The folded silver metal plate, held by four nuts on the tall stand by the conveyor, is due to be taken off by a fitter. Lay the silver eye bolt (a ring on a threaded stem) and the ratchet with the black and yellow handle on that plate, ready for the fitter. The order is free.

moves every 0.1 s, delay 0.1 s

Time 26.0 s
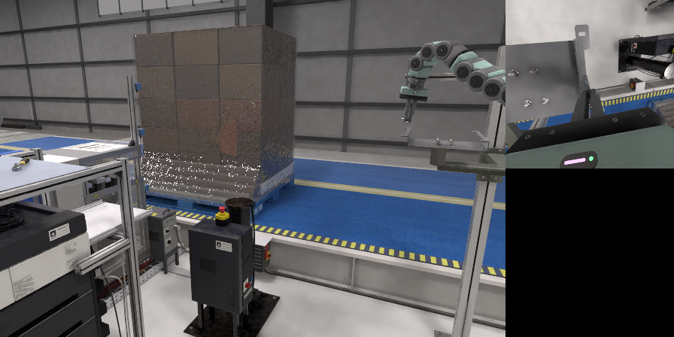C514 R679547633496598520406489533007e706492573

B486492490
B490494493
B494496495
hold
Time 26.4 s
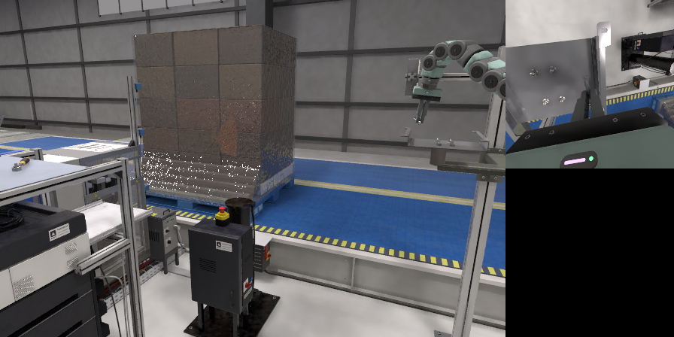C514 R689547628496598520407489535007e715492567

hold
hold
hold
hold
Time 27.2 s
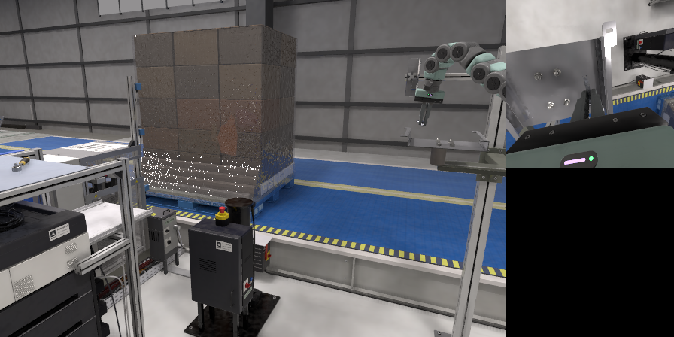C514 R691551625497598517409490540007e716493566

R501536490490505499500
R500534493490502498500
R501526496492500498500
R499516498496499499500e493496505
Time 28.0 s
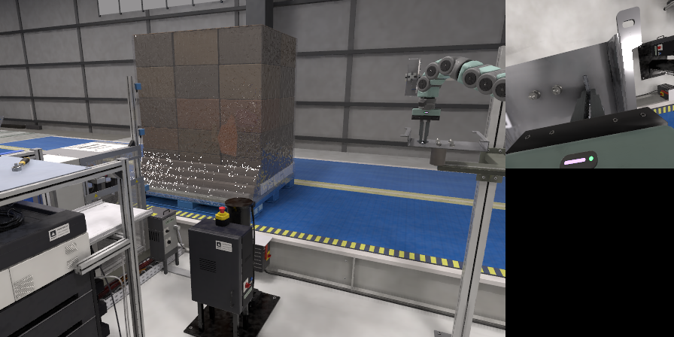C514 R692570621501600500411501546007e712498571

hold
R500500500
hold
hold
hold
R500500500500500500523
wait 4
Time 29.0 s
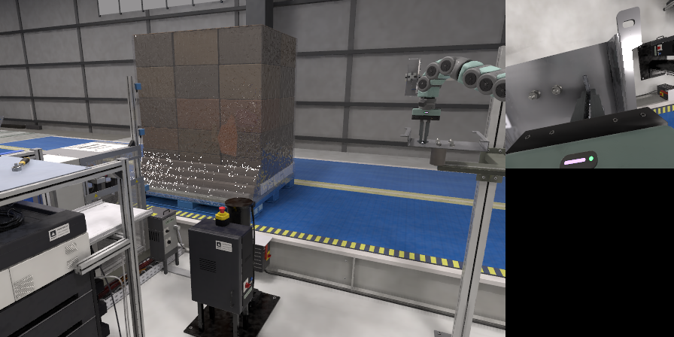C514 R692570621500600500411500546011e712498571

hold
hold
hold
R499496500501500500500
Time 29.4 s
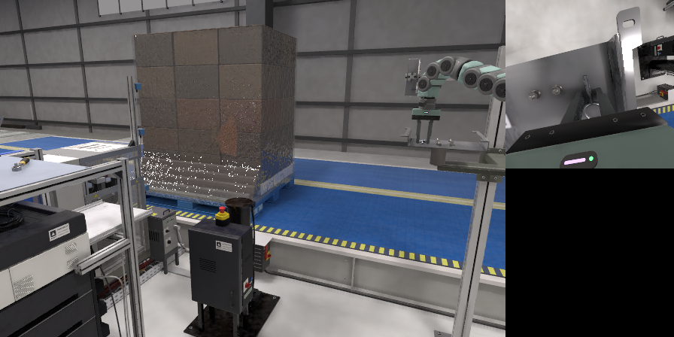C514 R692570621500600500411500546030e712498571

R498488501503500501500
R498478503506500501510
R500469504508500502500
R499465506509498504500
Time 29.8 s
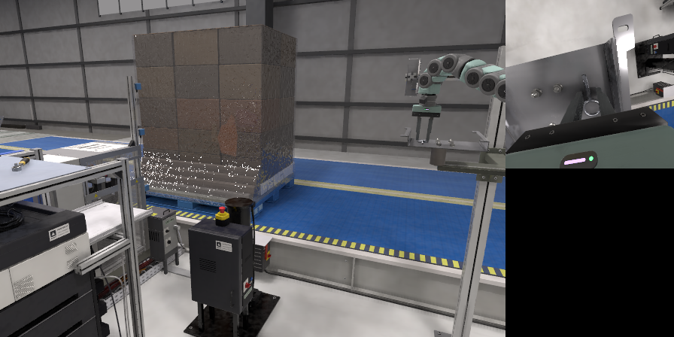C514 R691566622500600503411498546030e713497569

R498471508507493508500e520492495
R495478509504489512500e524492500
R496482510503488513500e524497506
R495483510503489511500
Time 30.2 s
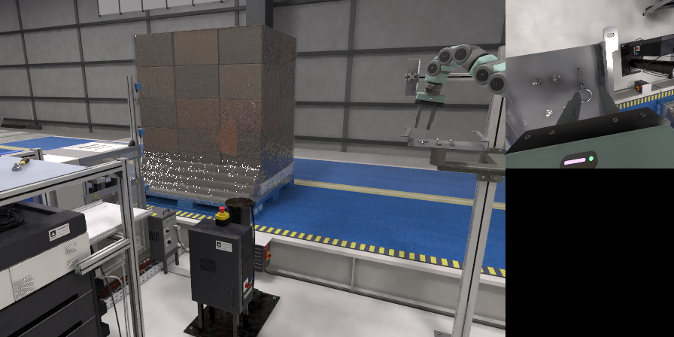C514 R690553625488598515409484537040e721494567

R496487509503492508500
R497494505502495506500
hold
hold
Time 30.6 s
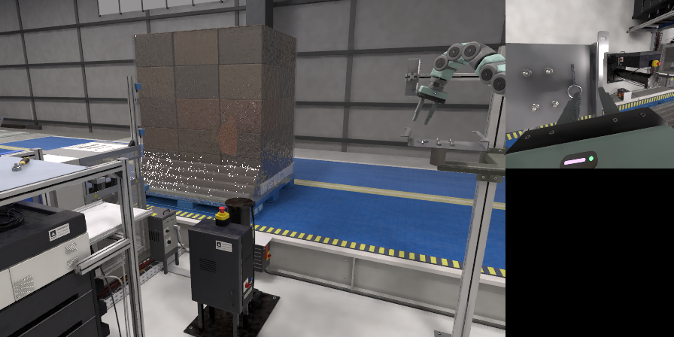C514 R688547628474595516408471525040e727495569

hold
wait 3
R500501500
R500502500
hold
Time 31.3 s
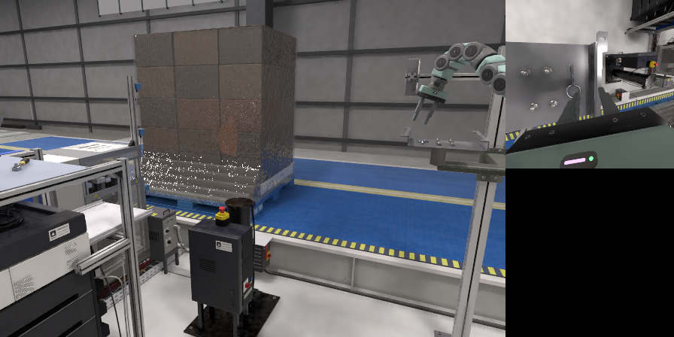C514 R688547628473595516408470524040e727495569

hold
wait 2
B501502501
B503506502
B506509503
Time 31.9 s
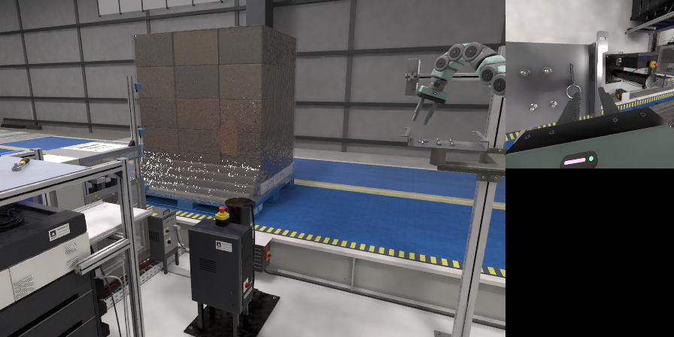C514 R688547628473595516408470524040e727495569

B508512504
B510515505
B511518505
B513521506
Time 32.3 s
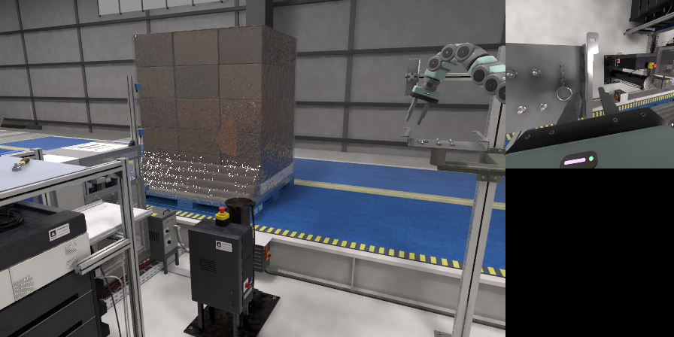C514 R680547631473595516407470523040e720495572

B515524508
B517527509
B518530510
B520533511
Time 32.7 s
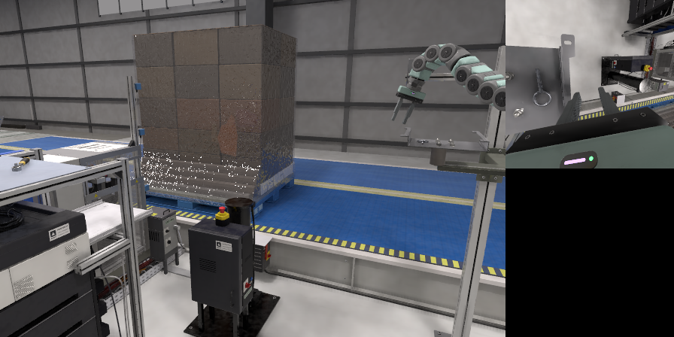C514 R665547636473595515407470521040e706495578

B522535511
B523538512
B524540513
R499500500 B526543514
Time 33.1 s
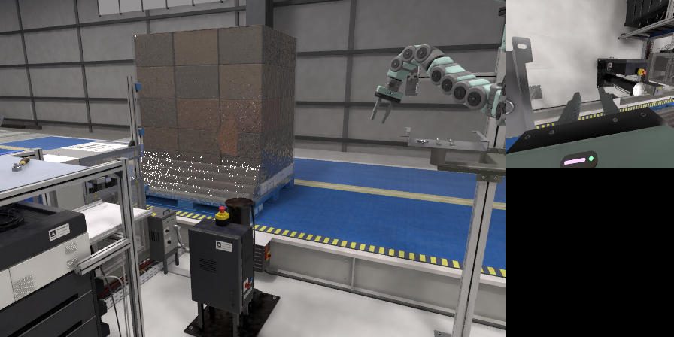C514 R645547642472595515406470518040e685495586

B528545515
B529548515
B530550516
B531552517
